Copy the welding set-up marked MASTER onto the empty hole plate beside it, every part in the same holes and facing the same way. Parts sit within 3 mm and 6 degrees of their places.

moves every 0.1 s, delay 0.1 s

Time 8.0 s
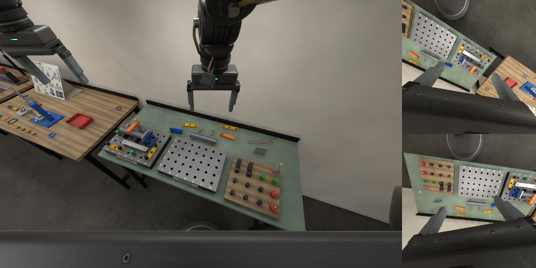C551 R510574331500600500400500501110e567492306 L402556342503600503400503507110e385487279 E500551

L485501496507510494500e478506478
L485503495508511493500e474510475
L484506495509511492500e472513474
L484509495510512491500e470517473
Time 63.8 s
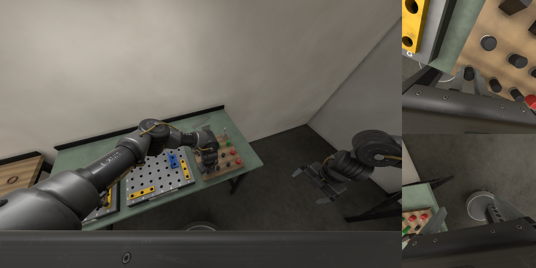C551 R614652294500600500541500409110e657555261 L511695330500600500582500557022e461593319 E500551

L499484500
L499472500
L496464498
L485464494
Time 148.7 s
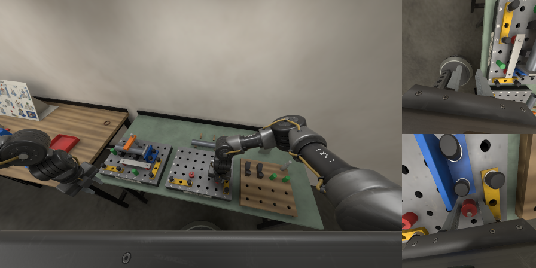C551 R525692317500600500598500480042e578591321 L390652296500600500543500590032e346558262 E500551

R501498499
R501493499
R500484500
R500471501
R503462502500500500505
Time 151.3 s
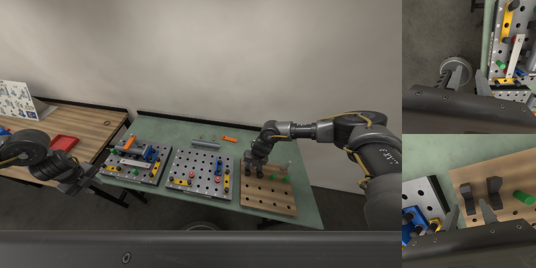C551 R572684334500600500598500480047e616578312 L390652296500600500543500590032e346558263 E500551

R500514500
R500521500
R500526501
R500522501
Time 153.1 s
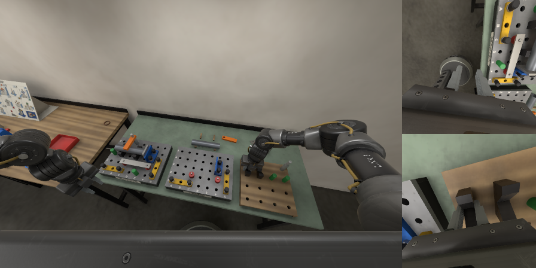C551 R572696334500600500598500480025e612586311 L390652296500600500543500590032e346558263 E500551

R497472500
R491465498
R475465497500502500500
R459468495500504500500
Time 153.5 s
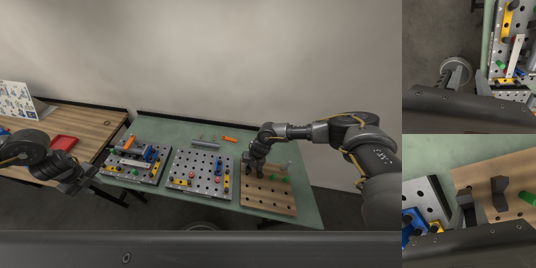C551 R569685334500600500598500480025e614579312 L390651296500600500543500590032e345558262 E500551

R447472495500505499500
R441476494500506499500
R440478494500507500500e453493520
R442478493500506501500e452492517
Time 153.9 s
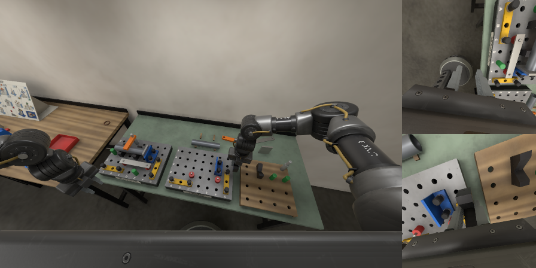C551 R547674331501600500596499471025e601576320 L390651296500600500543500590032e346558262 E500551

R450480493500505500500e456493513
R458483495500504500500e459489511
R471488497e470486508
R483492498e481488505
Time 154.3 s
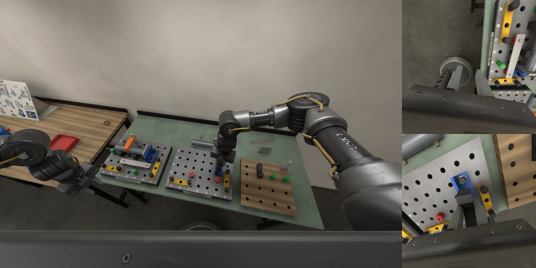C551 R526666330501600500594499465025e582573326 L390651296500600500543500590032e346558263 E500551

R492495498e492494502
Re499500500
hold
R501499500
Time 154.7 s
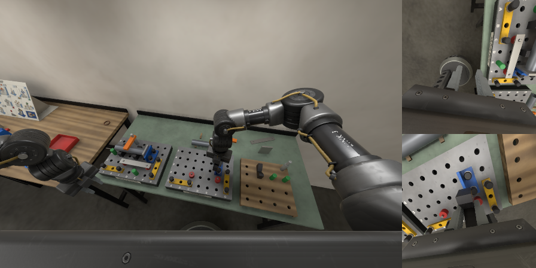C551 R523665329501600500594500465025e577570327 L390651296500600500543500590032e346558262 E500551

B500500501
B500500511
B500500529
R498498499 L499500498 B500500544
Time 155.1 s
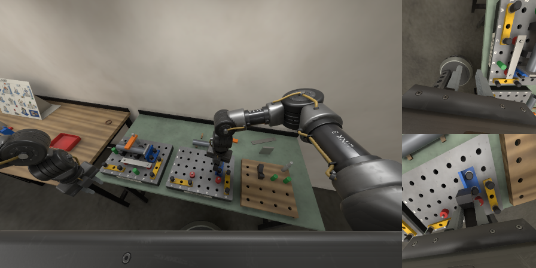C551 R523666329500600500594500465025e578570326 L390651296500600500543500590032e346558264 E500551

B500500549
B500500543
B500500527
B503500510
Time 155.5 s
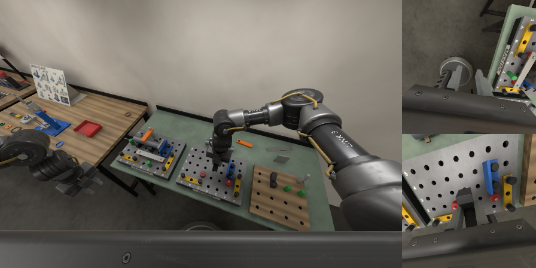C551 R523665329501600500594499465025e580570327 L390652296500600500543499590032e347558264 E500551

R505499501 L504498502 B514500500
B530500499
B543500501
R498501506 B551500501
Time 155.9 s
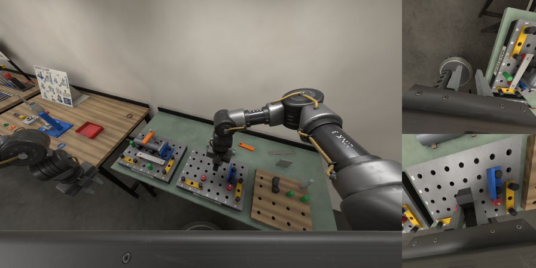C551 R523665330500600501594500465025e577571327 L389651297500600501543499590032e345558263 E500551

B551500501
B545500501
L501498495 B533500501
B517500500
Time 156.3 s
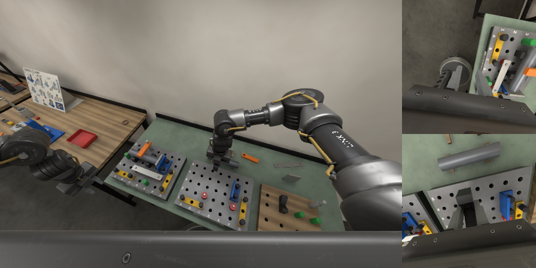C551 R524666328501600499594499465025e578570323 L390652295500600500543500590032e346558258 E500551

hold
hold
hold
R499499501500501500500
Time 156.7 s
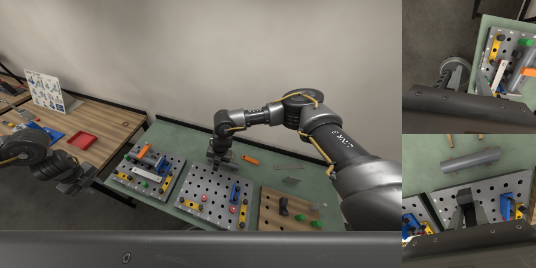C551 R523665330500600500594500465025e577571329 L390651296500600501543499590032e346558264 E500551

hold
hold
hold
hold
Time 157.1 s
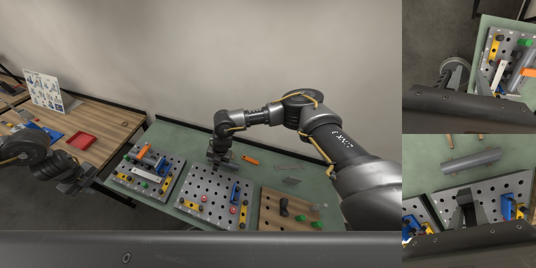C551 R523666329500600500593500464025e577570326 L390652296500600500543500590032e346558261 E500551

R500497498
hold
R498500500
R494503497
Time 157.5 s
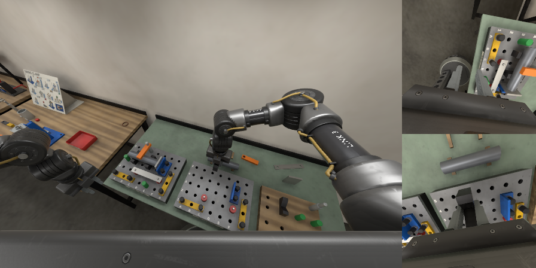C551 R523665329500600500593500464025e578570327 L390651296500600500543500590032e346558263 E500551

R487507491
R475514483
R466519478
R462522476
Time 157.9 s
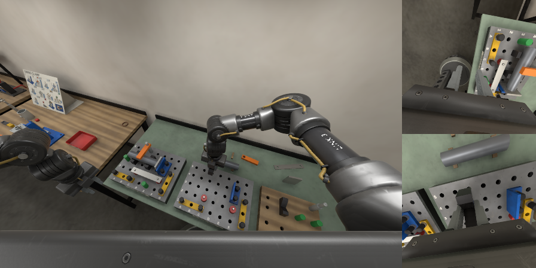C551 R515671324500600500593500464025e571574327 L390651296500600500543500590032e345558263 E500551

R465522478
R473521483
R484518489500499501500
R493515494
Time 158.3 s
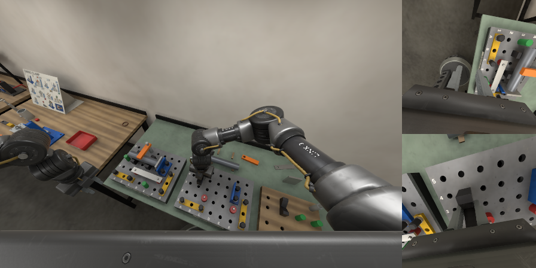C551 R502681316501600500593499464025e557584324 L390652296500600500543500590032e346558262 E500551

R499510498
R500504500
hold
hold
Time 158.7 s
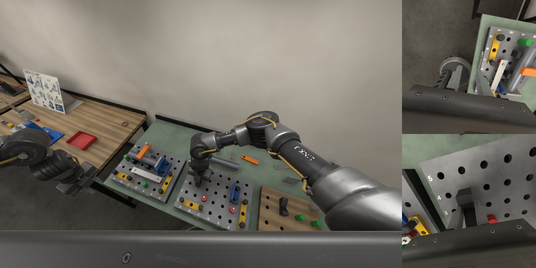C551 R501685315500600500594500465025e554588322 L390651296500600500543500590032e345558262 E500551

R500498499
hold
hold
R501499499
R500501499
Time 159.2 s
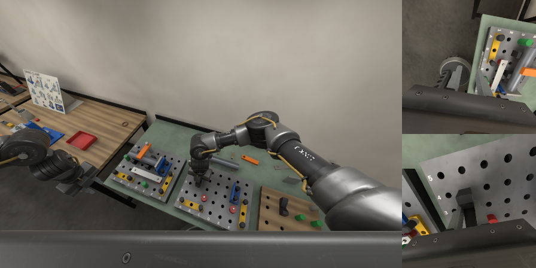C551 R501685315500600500594500465025e554588322 L390651296500600500543500590032e346558262 E500551

R500503499
R500504499
R500503499
R500503499
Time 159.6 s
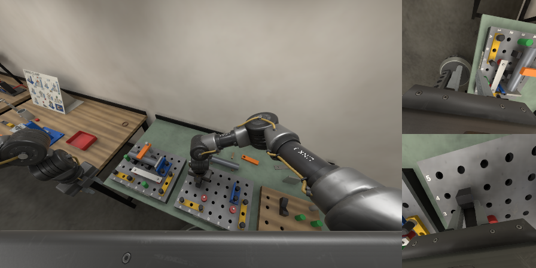C551 R501687315500600500594500465025e554589322 L390651296500600500543500590032e346558262 E500551

R500503500
R500503500
R500504499
R500503499
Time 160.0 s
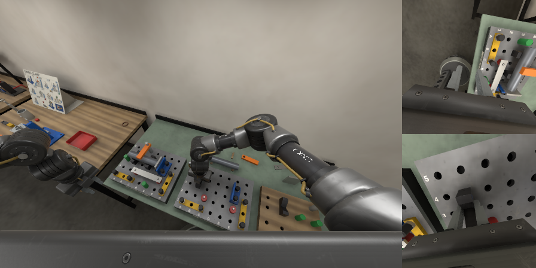C551 R501689315500600500594500465025e554591321 L390651296500600500543500590032e346558262 E500551

R500503499
R500503499
R500503499
R500503499
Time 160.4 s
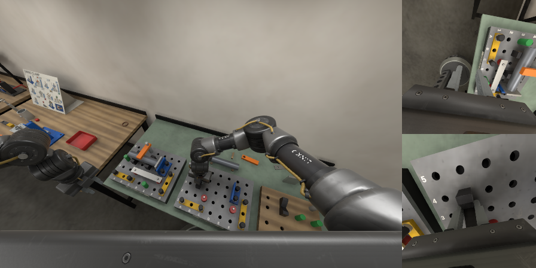C551 R501691315500600500594500465025e554592320 L390651296500600500543500590032e346558262 E500551

R500503499
hold
R500498499
hold
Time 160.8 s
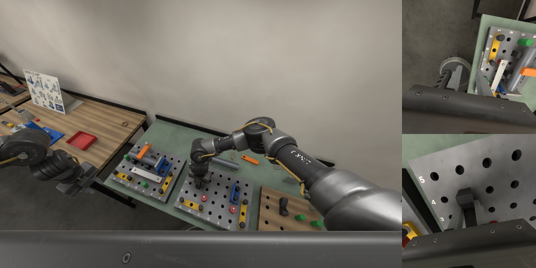C551 R501692315500600500594500465025e553593320 L390651296500600500543500590032e346558263 E500551

hold
hold
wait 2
R500500499500500500514
R500500499500501500510
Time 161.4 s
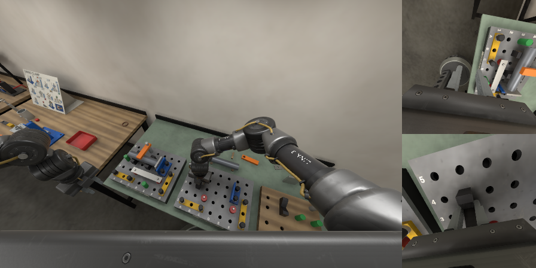C551 R501692315500600500594500465025e554593320 L390651296500600500543500590032e346558262 E500551

hold
hold
hold
hold
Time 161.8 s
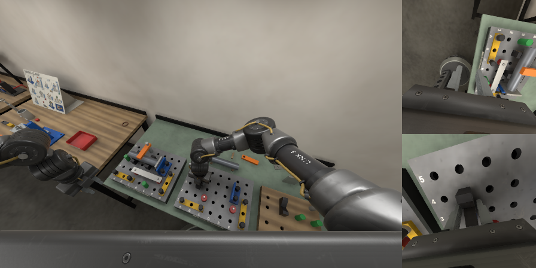C551 R501692315500600500593500464035e554593320 L390651296500600500543500590032e346558263 E500551

R501496500
R500489500
R500479500
R502468500
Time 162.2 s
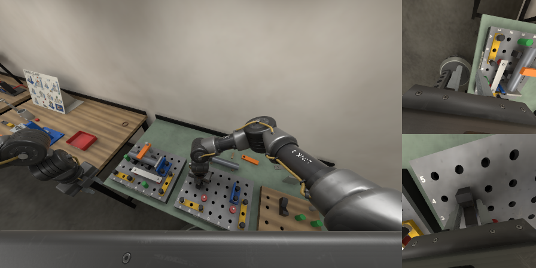C551 R501690315500600500593500464035e554592321 L390651296500600500543500590032e346558263 E500551

R509464499499500499512
R520467498e517470512
R535475496e530469512
R550484493e544478508
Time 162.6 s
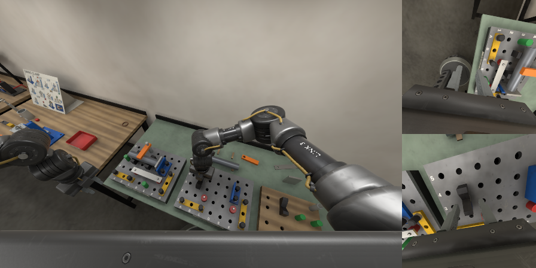C551 R505676314500600500593500464047e559582325 L390652296500600500543500590032e346558263 E500551

R559492491
R564497491
R563499492
R562500491
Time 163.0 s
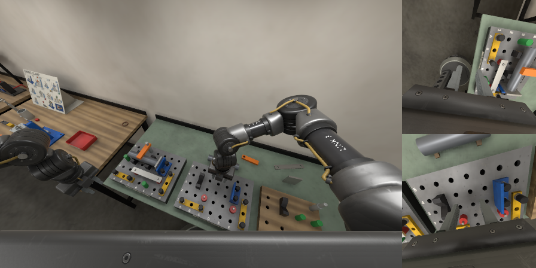C551 R528672311500600500593500464047e580575326 L390651296500600500543500590032e346558262 E500551

R561500491500500500500
R560500490
R561500489
R561500487
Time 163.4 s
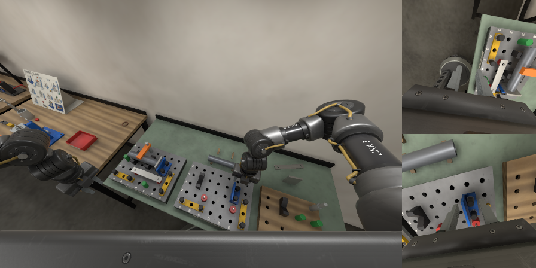C551 R555671307500600500593500464047e608574317 L390651296500600500543500590032e346558262 E500551

R561500485
R560500483
R557500479
R553499473
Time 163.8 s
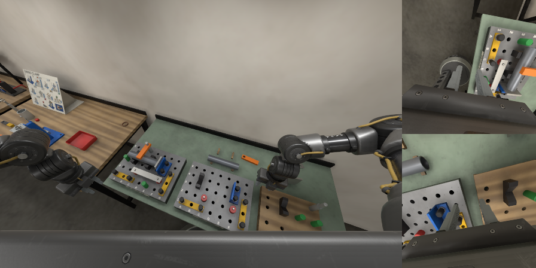C551 R581671301500600500593500464047e634571299 L390651296500600500543500590032e345558262 E500551

R546502469
R538507468e528494452
R528513473
R518520482
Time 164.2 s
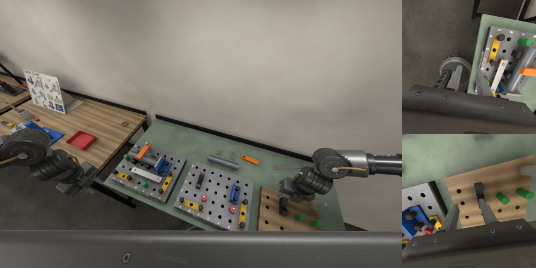C551 R601673288500600500593500464047e651569276 L390651296500600500543500590032e345558263 E500551

R510523490
R504519496
R501513499
hold
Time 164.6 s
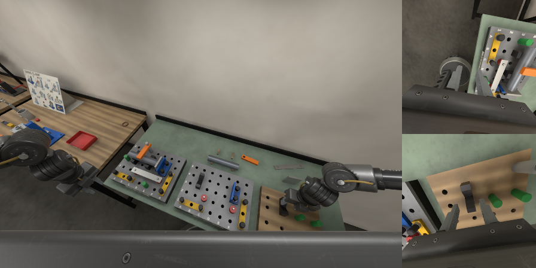C551 R606682283500600500593500464047e653572270 L390652296500600500543500590032e346558263 E500551

hold
hold
hold
hold
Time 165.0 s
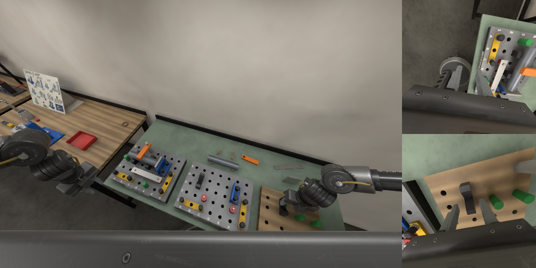C551 R606683283500600500593500464047e653573270 L390652296500600500543500590032e346558263 E500551

R500508501
R500516501
R500523500
R500526501
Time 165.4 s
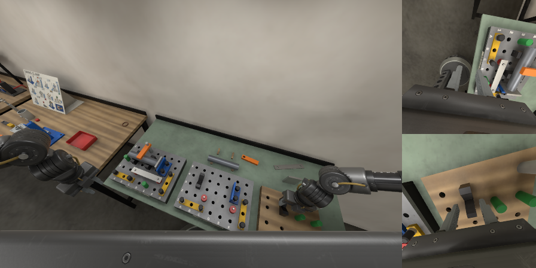C551 R606688283500600500593500464047e652575271 L390652296500600500543500590032e346558263 E500551

R500523501
R500516501
R500508500
hold
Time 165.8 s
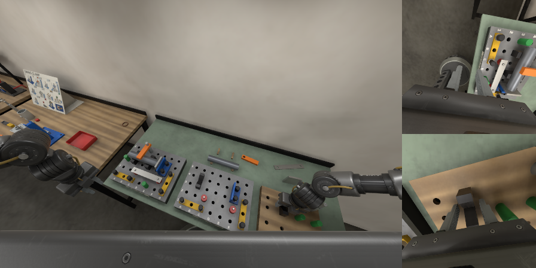C551 R606697283500600499593500464047e649581273 L390652296500600500543500590032e346558263 E500551

hold
R500500500500500500464
hold
hold
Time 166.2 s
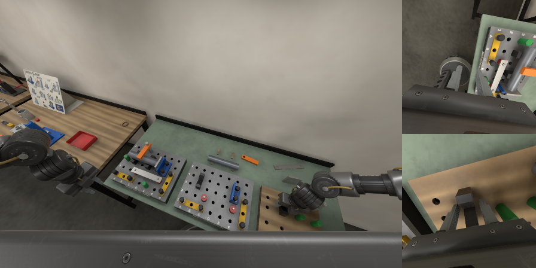C551 R606697283500600500593500464044e649581273 L390652296500600500543500590032e346558263 E500551

hold
hold
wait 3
R500491500
R500480500
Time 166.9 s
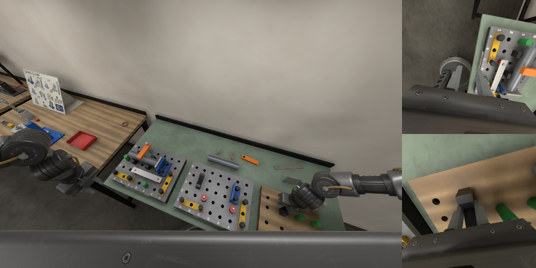C551 R606697283500600500593500464025e649581273 L390652296500600500543500590032e346558263 E500551

R498463501e510477494
R496448503e510471494
R490447509e505473503
R482455516500500500500e495481517
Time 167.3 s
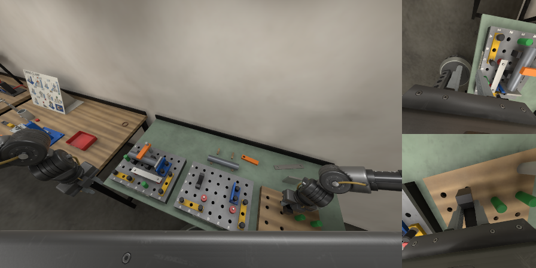C551 R605682284500600500593500464025e652572270 L390651296500600500543500590032e345558262 E500551

R471470527e483491537
R460484535e470498554
R449493534e457504563
R442497528e448507562
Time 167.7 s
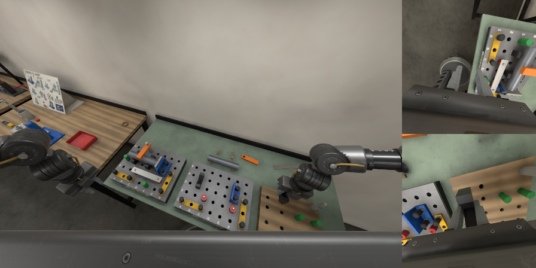C551 R594669294500600500593500464025e646568285 L390651296500600500543500590032e345558263 E500551

R437498519e443509557
R436497512e440509550
R435498507e435508545
R435499505e431507539
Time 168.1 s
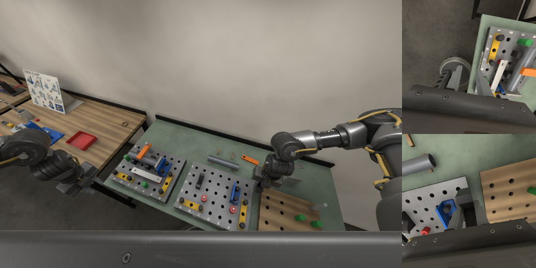C551 R569669303500600500593500464025e623572309 L390652296500600500543500590032e346558262 E500551

R436500504e430506531
R439501503500499500500
R448504502
R460507501
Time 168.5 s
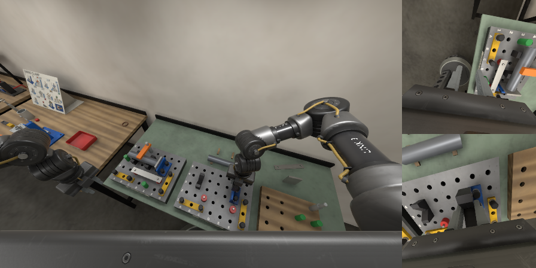C551 R541670305500600500594499465025e593575323 L390651296500600500543500590032e346558262 E500551

R470511500
R477515500
R484521501
R491524501
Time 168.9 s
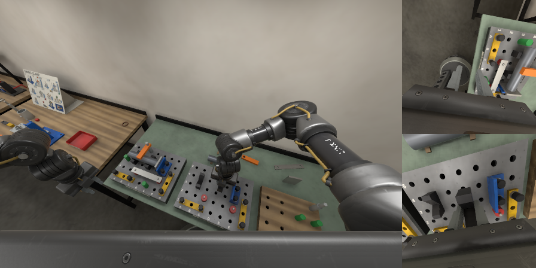C551 R526675306500600500594499465025e578581325 L390651296500600500543500590032e346558263 E500551

R496521500
R500514500
R501507499
hold
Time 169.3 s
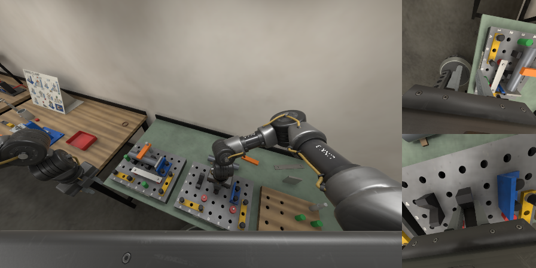C551 R524685306500600500594500465025e576588322 L390652296500600500543500590032e346558262 E500551

hold
R500498500
hold
hold
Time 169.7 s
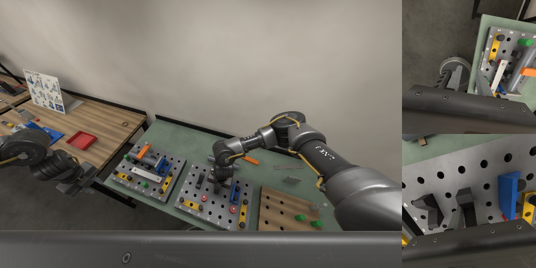C551 R524685306500600500594500465025e576588322 L390652296500600500543500590032e346558262 E500551

hold
R500499499
R500502499
R500504499
R500504499
R500503500
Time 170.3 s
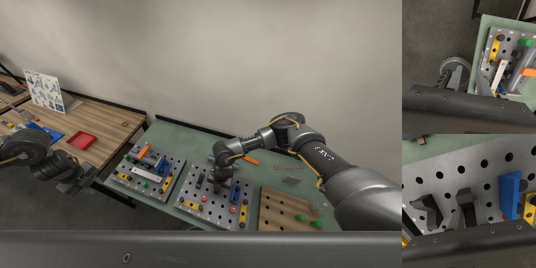C551 R524687306500600500594500465025e576589322 L390651296500600500543500590032e346558262 E500551

R500503500
R501503500
R500503500
R500504500
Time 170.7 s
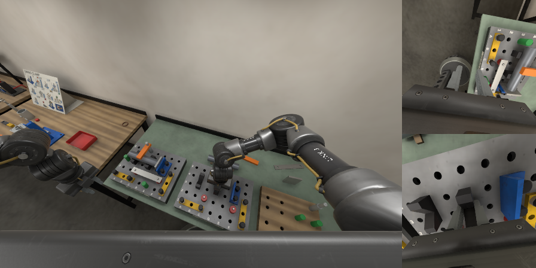C551 R524689306500600500594500465025e576591321 L390651296500600500543500590032e346558262 E500551

R500504500
R500504500501500501500
R500503500e499500500
R500503500
